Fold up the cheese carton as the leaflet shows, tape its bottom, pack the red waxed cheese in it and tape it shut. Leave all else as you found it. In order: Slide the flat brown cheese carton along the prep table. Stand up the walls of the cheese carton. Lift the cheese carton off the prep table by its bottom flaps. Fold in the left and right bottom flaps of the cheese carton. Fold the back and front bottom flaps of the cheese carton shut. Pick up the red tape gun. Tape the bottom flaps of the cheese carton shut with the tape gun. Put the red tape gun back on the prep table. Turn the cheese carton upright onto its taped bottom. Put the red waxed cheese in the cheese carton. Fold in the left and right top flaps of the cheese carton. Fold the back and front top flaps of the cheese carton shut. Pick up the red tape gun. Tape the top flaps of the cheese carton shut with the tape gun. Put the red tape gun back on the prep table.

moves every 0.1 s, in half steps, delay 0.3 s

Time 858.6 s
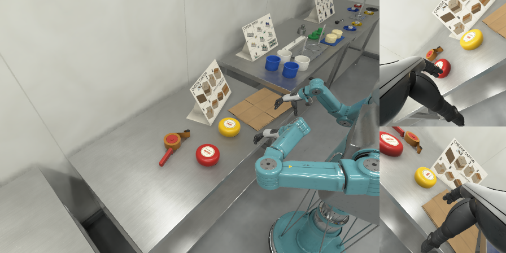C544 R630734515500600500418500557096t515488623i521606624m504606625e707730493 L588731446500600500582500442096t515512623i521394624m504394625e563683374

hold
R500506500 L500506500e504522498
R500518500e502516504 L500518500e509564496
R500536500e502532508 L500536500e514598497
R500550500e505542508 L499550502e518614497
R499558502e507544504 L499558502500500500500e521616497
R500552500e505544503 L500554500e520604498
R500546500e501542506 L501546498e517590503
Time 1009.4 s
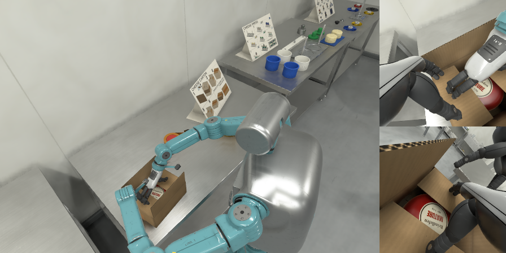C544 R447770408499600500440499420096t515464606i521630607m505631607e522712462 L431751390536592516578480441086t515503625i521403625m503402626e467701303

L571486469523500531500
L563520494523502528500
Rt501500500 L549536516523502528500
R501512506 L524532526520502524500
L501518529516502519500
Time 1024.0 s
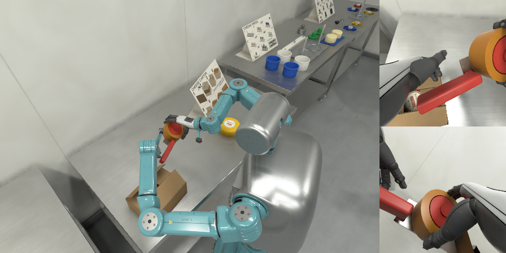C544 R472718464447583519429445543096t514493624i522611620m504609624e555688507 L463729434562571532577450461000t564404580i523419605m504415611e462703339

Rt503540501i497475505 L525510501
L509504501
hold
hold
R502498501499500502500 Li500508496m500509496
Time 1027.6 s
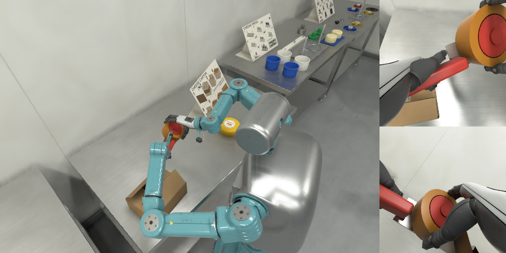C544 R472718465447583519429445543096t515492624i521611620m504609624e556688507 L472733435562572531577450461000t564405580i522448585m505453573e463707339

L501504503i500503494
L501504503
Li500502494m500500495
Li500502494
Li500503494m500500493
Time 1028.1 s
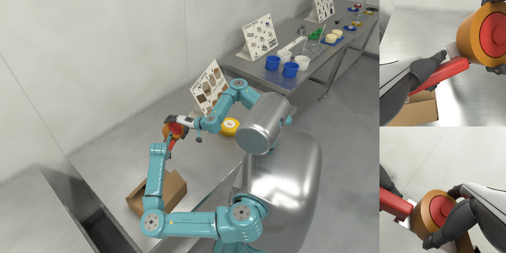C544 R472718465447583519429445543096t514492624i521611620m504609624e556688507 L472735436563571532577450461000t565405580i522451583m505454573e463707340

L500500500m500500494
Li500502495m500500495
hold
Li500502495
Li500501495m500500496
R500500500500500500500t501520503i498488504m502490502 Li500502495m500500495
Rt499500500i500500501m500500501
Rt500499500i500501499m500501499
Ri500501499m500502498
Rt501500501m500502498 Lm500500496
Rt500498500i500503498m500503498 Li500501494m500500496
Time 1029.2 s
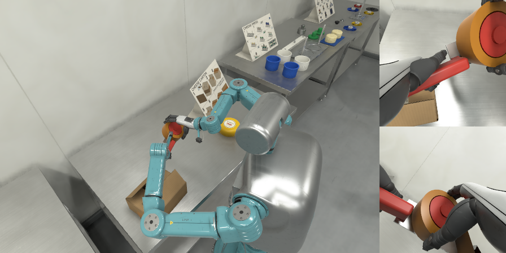C544 R472718465447583519429445543096t514491623i521612620m504610624e556689507 L472735436563571532577450461000t565405580i522454581m505454573e463708340

Rt501490496i500511493m500508495 Lm500500495
Rt501486493i500515490m500513491
Rt501481489i500513491m500513490 Li500502493m500500493
Rt502486491i500507494m500508494
Rt500492494i500503497m501502498
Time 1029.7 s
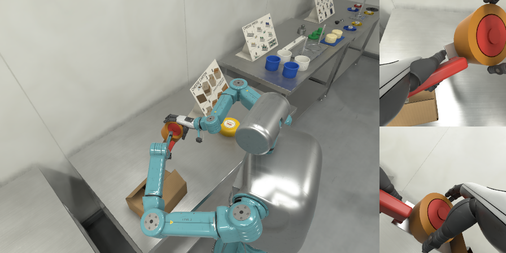C544 R472718465447583519429444543096t514487623i521616617m504614621e556689507 L472736436563571531577449461000t564404579i522454581m505454572e463707340

Li501502493m500500493
hold
Ri500499502
R508488495i500497503 Li500502493
R521468492i500496504
R533452497i500496503
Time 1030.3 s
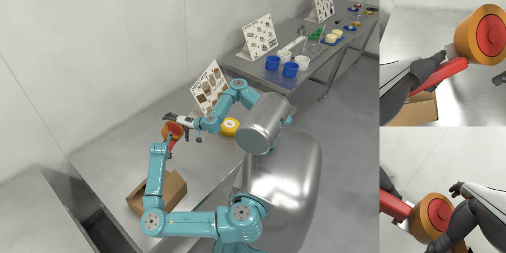C544 R472718465447583519429445543096t515468611i522629607m504625612e556689507 L472736436563571531577449461000t564404579i522455580m505455571e463707340

R536446510
R533450537e556470520
R528462569e587482530
R524472590e604494529
R523476596e603496519
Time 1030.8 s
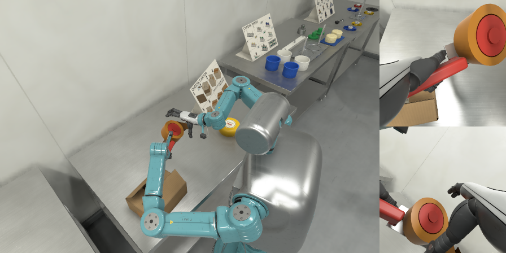C544 R478709465447583519429444543096t515468611i521625611m504625612e559685508 L472736436563571531577449461000t564404579i522456580m505455571e463707340

R521474595 L486490484503504507500
R521474595 L460482454502510520500
R514490553498500499500 L439474432503512530500
R499514478499498494500 L434472424502514532500
R488534420499496490500 L434474424500514531500
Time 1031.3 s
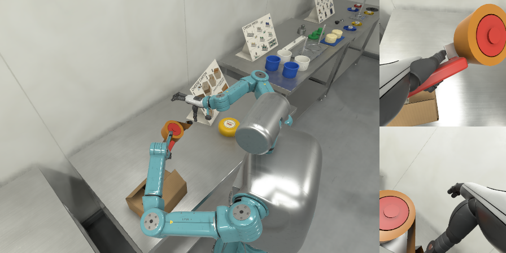C544 R484701487447583519429445543096t515468611i521625611m505625612e584682514 L471735436562572531577450460000t564404579i522456580m505455571e463707339

R486542402498496487500e413494493 L434470424500514531500
R486542402497496489500e405494486 L434470424502514532500
R487540403497496489500 L436470425502516532500
R487540403498496487500 L436472425500516531500
R486542404498496487500 L436472425500514531500e516480432
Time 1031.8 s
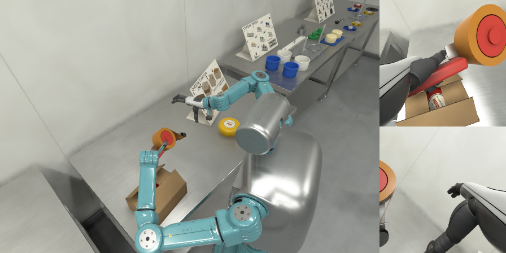C544 R484706481452586517425450542096t515468611i521625611m505625612e579682514 L454729416543587523583472451000t564404579i522456580m505455571e462701323

R486542404497496489500 L436474425502514532500e519482434
R486540402497496489500 L438474426502514532500e523484432
R486542402497496489500 L439474424503514530500i500502493
R486542404497494489500e416514434 L437474423503514530500
R486540404497494489500e424514429 L437474423503514530500
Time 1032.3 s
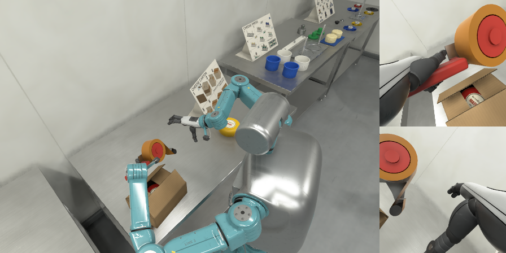C544 R481717455460591513419458540096t515468611i521625611m505625612e553683505 L436723396519597517580495440000t564404580i522456580m505456571e465697305

R487540403499496490500e427518424 L439476424501514529500
R487540403499496490500e433522418 L436474425501512529500m501500493
R486540404497496489500e443524418 L436476425501512529500
R486540404497496489500e452526418 L437476423500514531500
R486542404497494489500e459528414 L439476424500514531500
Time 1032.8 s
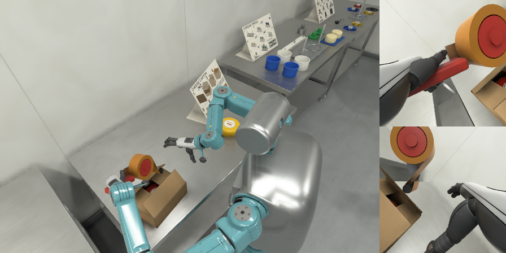C544 R478728430469594510413467538096t515468611i521625611m505625612e531687487 L419717376493599515569516430000t565405580i521456580m505456571e472694290

R487540403497494489500e466524415 L453480440501510524500
R486540404497496489500e471524414 L477488469i501502493
R490532425498496492500e481518432 L494494494
R497516463
Li500502492
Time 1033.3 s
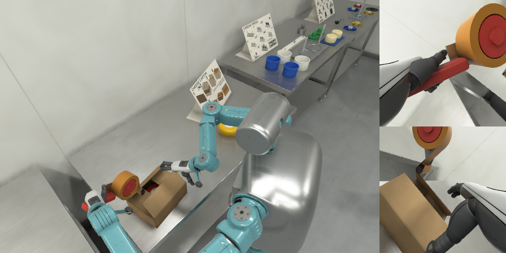C544 R475739404479597508409477535096t515468611i521625611m505625612e518694465 L402711357468593516554532422000t565405580i521457580m505456571e479692282

hold
hold
Rt501501500
Rt518512506i500503498m500502501
Rt547538507i502508495m500507500
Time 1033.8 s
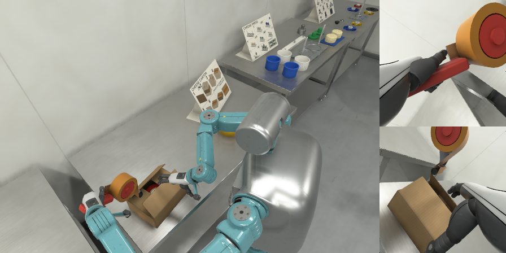C544 R474743395482598507408481533096t515468611i521625611m505625612e516696455 L401711357467593516553533422000t566405580i522457579m505456571e479692281

R500500500t563570494i504513491m500519496
Rt549593472i505514489m500524491
Rt507597458i503511490m500516493
Rt482571464i502506494m500506496
Rt474541478m500503497
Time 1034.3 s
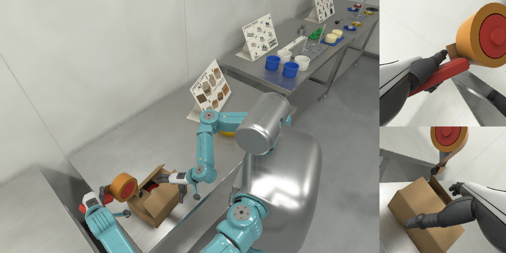C544 R473743395482598507408481533096t571515615i524635605m504640611e516696456 L401711357467593516553533422000t566405580i522457579m505456571e479692281

Rt485514493
Rt489506500
Rt493502502e506534499
Re513568498 L501498498502502497500
Re519582493
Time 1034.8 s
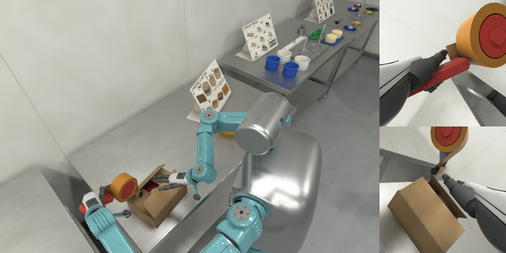C544 R473743394482598507408481533031t561602573i527643597m504654602e516696456 L401711357467593516553533422000t566405580i522457579m505456571e479692281

Re520578487
Re523576481
Re525572478
Re527568472 L502496501
Re529564469
